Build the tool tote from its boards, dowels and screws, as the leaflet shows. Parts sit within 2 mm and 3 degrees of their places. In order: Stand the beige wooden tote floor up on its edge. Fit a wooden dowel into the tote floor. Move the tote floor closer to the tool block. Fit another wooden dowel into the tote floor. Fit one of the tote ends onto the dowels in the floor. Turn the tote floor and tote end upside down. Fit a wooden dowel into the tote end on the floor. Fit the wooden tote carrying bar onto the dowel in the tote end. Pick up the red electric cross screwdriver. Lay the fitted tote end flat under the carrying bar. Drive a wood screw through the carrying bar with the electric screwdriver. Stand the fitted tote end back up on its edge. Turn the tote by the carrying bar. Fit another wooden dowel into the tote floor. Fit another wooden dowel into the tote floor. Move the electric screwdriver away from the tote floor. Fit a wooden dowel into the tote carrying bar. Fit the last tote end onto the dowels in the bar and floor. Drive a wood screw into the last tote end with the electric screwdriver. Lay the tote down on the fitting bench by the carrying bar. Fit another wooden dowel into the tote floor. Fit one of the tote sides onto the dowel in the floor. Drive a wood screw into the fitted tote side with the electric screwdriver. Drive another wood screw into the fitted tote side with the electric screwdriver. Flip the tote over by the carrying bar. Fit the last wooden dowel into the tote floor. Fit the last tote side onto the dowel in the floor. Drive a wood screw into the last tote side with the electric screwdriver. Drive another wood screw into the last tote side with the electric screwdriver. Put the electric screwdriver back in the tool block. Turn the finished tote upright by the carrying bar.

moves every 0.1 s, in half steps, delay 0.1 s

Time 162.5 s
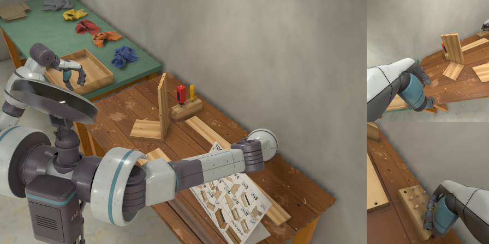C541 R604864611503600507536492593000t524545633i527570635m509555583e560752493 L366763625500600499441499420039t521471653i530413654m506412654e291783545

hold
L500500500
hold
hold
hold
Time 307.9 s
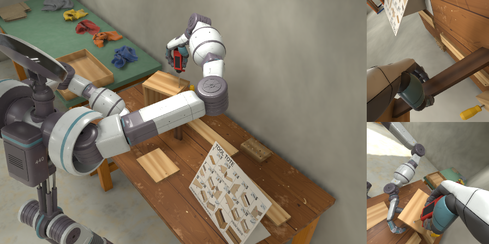C541 R491740641504600499412504547035t515529652i530582654m506587654e527704524 L488818641553500585415500553043t521469653i530405654m506405654e341762646

R500460500e493478504
R501476502t508548481m501484495
hold
Rt507548481m501483494
hold
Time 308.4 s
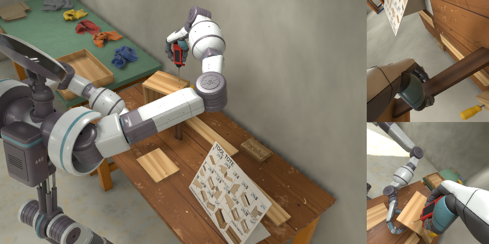C541 R491733641504600499412504548035t513529652i530582654m506587654e526700524 L488818641553500585415500553043t522469653i530405654m506405654e341762646

hold
hold
Rt508547482
R499504503
hold
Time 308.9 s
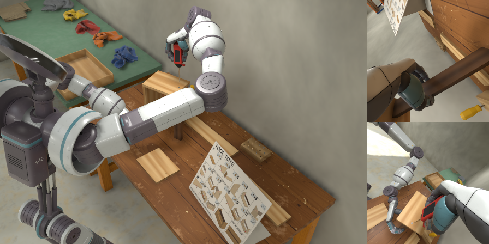C541 R491733641504600499412504548035t510530652i530582654m507588655e526700524 L488818641553500585415500553043t522469653i530405654m506405654e341762646

hold
hold
L500500500
hold
Rt509546482
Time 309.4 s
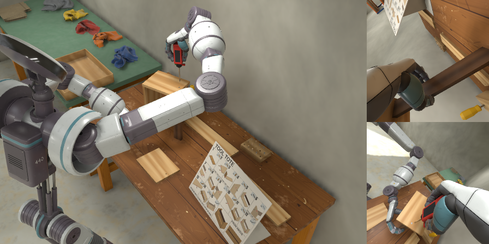C541 R491734641504600499412504548035t509530651i530582654m507588655e526700525 L488817641553500585415500553043t522469653i530405654m506405654e341762646

R500500500
Lt505460485i499528493m500515496
Lt502483496i499512498m500506499
Lt500501500i500500501m500500501
Li500499500m500499500
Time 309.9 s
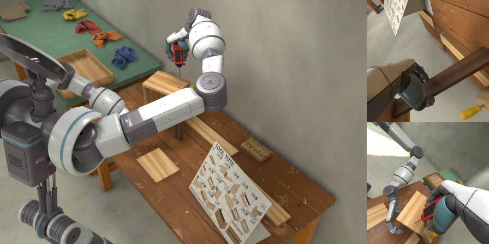C541 R491734641504600499412504548034t507530651i530581653m507589655e526700524 L488817641553500585415500553044t522469653i530405655m506404654e341762646

hold
Lt500500499i500499499m500499499
Lt500501500i500498500m500498500
Lt500506500i500494500m500494500
Lt500514500i500491500m500490500
Lt500516500i500490500m500489500
Lt500513500i500492500m500492500
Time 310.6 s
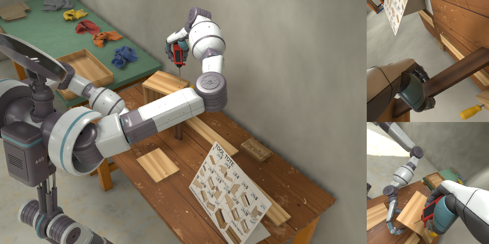C541 R491734641504600499412504548034t507530651i530581653m507589655e526700525 L488817641553500585415500553059t522477653i530398655m506397654e341762646

Li500496500
Lt500502500i499500500m499500500
Li500502500m500502500
Li500503500m500503500
Li500503500m500503500
Li500503500m500503500
Lm500503500
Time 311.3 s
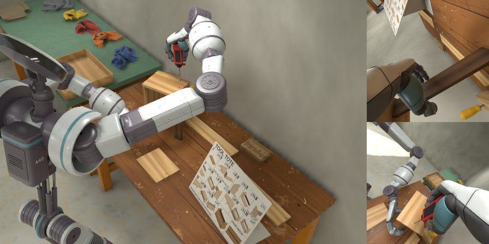C541 R491734641504600499412504548034t507530651i530581653m507589655e526700525 L488818641553500585415500553075t522489653i530393655m506393654e341762646

hold
L499500498t500499500i500501500m500501500
R499484498 L491502487t500495500i500504500m500504500
R501466497 L481504470t500492500i500508500m500507500
R514454481500504500500 L469504451t500489500i500510500m500510500e487508499
R533456462500508500500 L461502439t500490500i500511500m500511500e487508499
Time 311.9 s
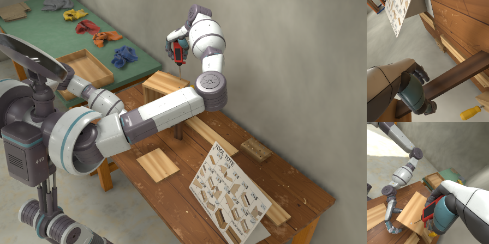C541 R491730641504600499412504548034t507530651i530581653m507589655e526699525 L485818637553500585415500553063t522483653i530400655m506400655e340763646

R556468438502514499500 L453498423502500503500i500505499m500503499e486508500
R570482424503518501500 L449496412503500505500t499503500i500501500m500501500e486510500
R576504418501518502500 L455486426508498516500t499501500i500501500m500502500e498488504
R573518420499518503500 L468474454513496527500i500500501m500500501e516460511
R569532425499518503500t511545483m500480493 L482464483517494534500t501479497i500512498m500506499e531434516
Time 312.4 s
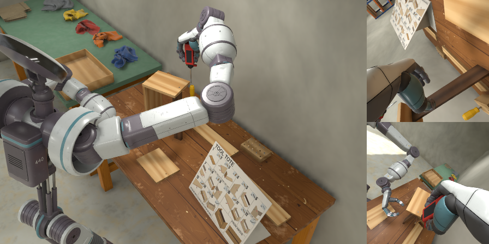C541 R508726622504600499420503560034t507530651i530581653m507589655e532700503 L473815618553502585416488552050t521478653i530408655m506407655e338761647

R568544428500518500500 L488468496515492535500t500499500i500501500m500501500e540426515
R568548428500518500500 L494466502516492537500t501500500i500501500e545422511
R567546426501518502500 L497462502516492537500t500508501i500495501m500499500e550418508
R566546425501518502500 L496464500515492538500e553418504
R566544425500518500500 L496464500515492538500e555418501
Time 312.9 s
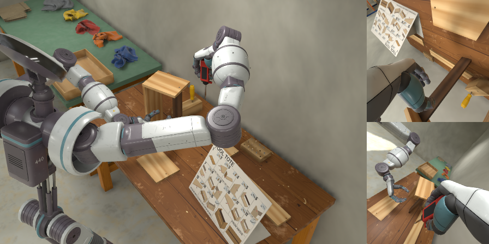C541 R524738606502600499430502572034t506530651i530581653m507589655e535706484 L470808618548504588421458545045t522475653i530410655m506409654e346746650

R567542426500518500500 L494464502516492537500e554418496
R565546428500518500500 L494466502516494537500e556420491
R567544426500518500500 L496464500515494538500e555422486
R566542425501518502500 L496464500514492536500e555426482
R568538424501518502500 L496464500515490535500e552438481
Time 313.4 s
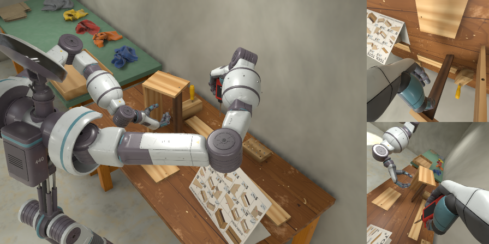C541 R541749587502600499443502582034t506530651i530581653m507589655e534714463 L468800618543506590438429534045t522475653i530409655m506409654e359726648

R569536425500518500500 L494464502516492537500e538468485
R570534424500518500500 L494466502516492537500e534478486
R569532425500518500500 L495466503515492538500
R564528429500516500500 L495464503516492537500
R557528433500514500500 L496466500516492537500
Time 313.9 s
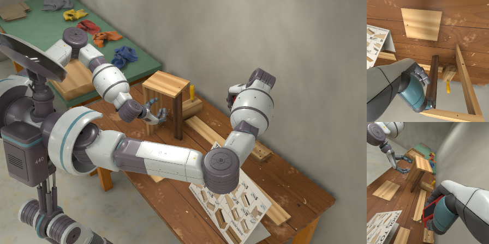C541 R559759568500600500456500590034t506530651i530581653m507589655e530719446 L466791619536505593463409519045t522475653i530409655m506409654e369715644

R545520448500512500500 L496468500516492537500
R531512466500508500500 L496464500515492535500
R515504486499504498500 L494468502514492534500
L495470503515492531500
L501480516511494521500
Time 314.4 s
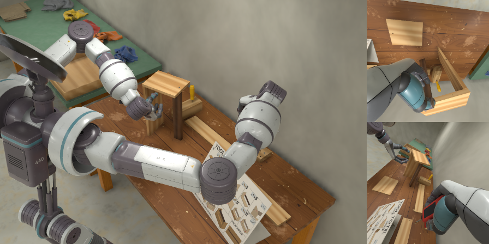C541 R568763558500600500463500593034t506530651i530581653m507589655e528722438 L464784618531502595493400504045t522475653i530409655m506409654e380703638

L506488525505496511500
L506496525
hold
hold
R499498498t513545484
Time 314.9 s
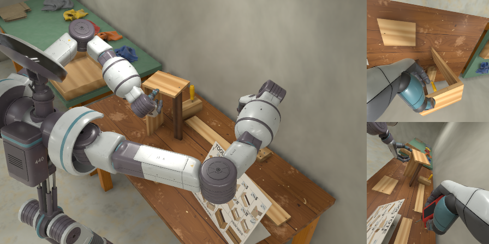C541 R568763558500600499463501593034t506530651i530581653m507589655e528722439 L465782623529501596500400501045t522475653i530409655m506409654e382700636

hold
hold
R500496500
R500494500
hold
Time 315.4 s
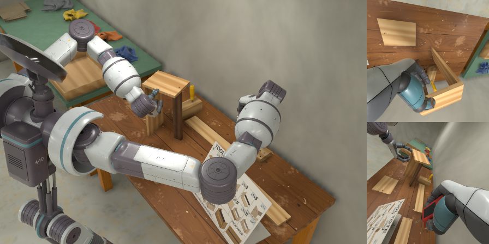C541 R568763558500600499463501593034t507530651i530581653m507589655e528722438 L465781622529501596500400501045t522475653i530409655m506409654e382700636

hold
hold
L507498515501500502500
L513494532504500502500
L518494550e490490504
L518498558e485492507
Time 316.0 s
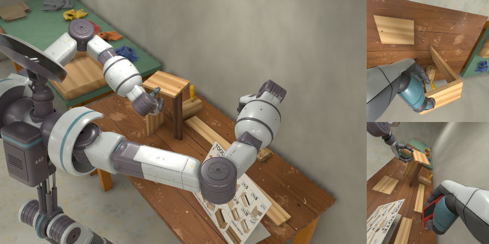C541 R568763558500600499463501593034t507530651i530581653m507589655e528722438 L467781627529499596501400499045t522475653i530409655m506409654e382700636

L518498562e480496510
L517498560e480500510
L517498560e482500509
L516500559e485502510
L515500550e487502509
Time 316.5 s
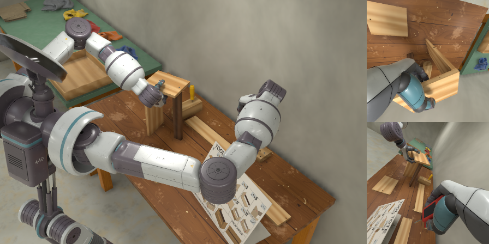C541 R568763558500600499463501593034t507530651i530581653m507589655e528722438 L472781642528499596501400499045t522475653i530409655m506409654e378699638

L511500536e490502506
L506498520e494498502
hold
hold
hold
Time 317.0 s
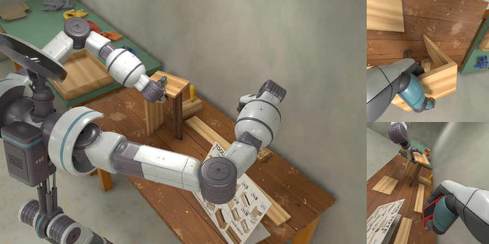C541 R568763558500600499463501593034t507530651i530581653m507589655e528722438 L474780649529499596501400499045t522475653i530409655m506409654e376699639

hold
hold
Lt500497500i500503500m500503500
Lt500495500i500505500m500504500
hold
Lt500496500i500505500m500504500
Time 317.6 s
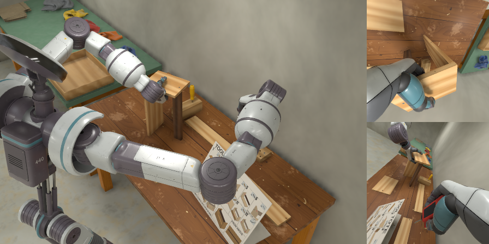C541 R568763558500600499463501593034t507530651i530581653m507589655e528722439 L474781649529499596501400499039t522472653i530413655m506412654e376699639

Lt500497500i500505500m500504500
Lt500497500i500505500m500504500
Lt499497500i500505500m500504500
Lt499497500i500505500m500504500
Lt500497500i500505500m500504500
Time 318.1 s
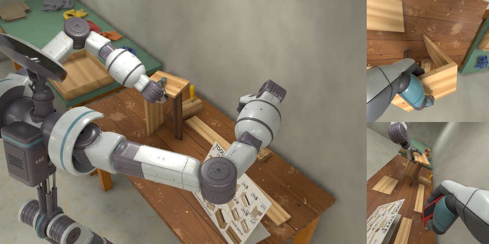C541 R568763558500600499463501593034t507530651i530581653m507589655e528722439 L474781649529499596501400499028t522467653i530420655m506417654e376699639

Lt500496500i500505500m500504500
Lt500496500i500501500m500504500
Lt500496500m500504500
Lt500496500m500504500
Lt500496500m500499500
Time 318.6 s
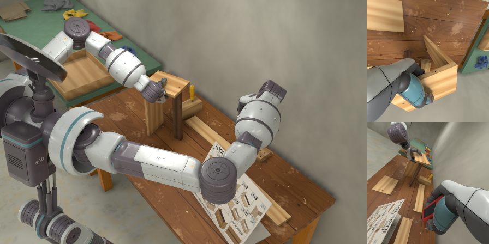C541 R568763558500600499463501593034t507530651i530581653m507589655e528722438 L474781649529500596501400499019t521462653i530422655m506423654e376699639

Lt500496500m500499500
Lt500496500
Lt500496500
Lt500496500
Lt500496500
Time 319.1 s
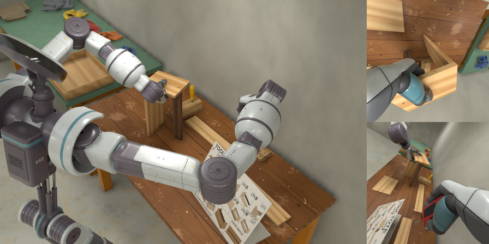C541 R568763558500600499463501593034t507530651i530581653m507589655e528722438 L474781649529499596501400499014t522456653i530422655m506422654e376699639

Lt500501500i500502500
Lt501484494i500513496m500506498
Lt504467485i500525490m501512495
Lt506455475i499533484m501517492
Li499531485m501515493
Lt506456476i498531485m500515493
hold
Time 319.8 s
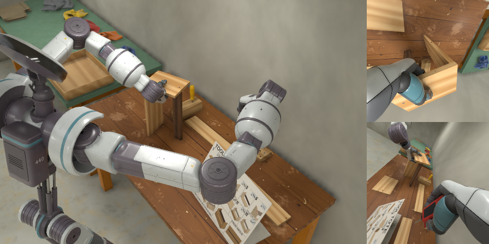C541 R568763558500600499463501593034t507530651i530581653m507589655e528722439 L474781649529500596501400499008t522453652i529424654m506424654e375699639

hold
hold
L490498504498500497500
L480494510497500495500
Rm499479492 L469492518495500492500
L462492522494500490500
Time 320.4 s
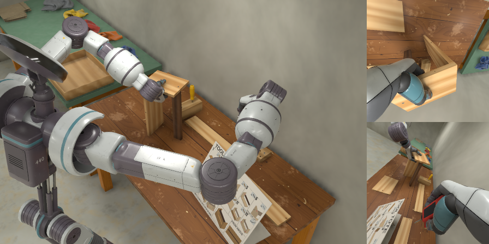C541 R568763558500600499463500593034t507530651i530581653m507589655e528722438 L471780650529501596498400502008t521453652i529424654m505424654e371699641

L453492527493500485500
L450490529492500484500
L448488531490500485500
L454482529491500487500
L468466520495500492500e440476510
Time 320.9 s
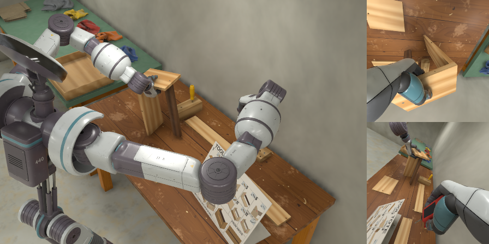C541 R568763558500600499463501593034t507530651i530581653m506589654e528722439 L459777658529505596486401509008t521452652i529424654m505424654e352699648

L483448511498500494500
L493432504
L497438502500498500500
L496446519500492500500
L493460538501488497500
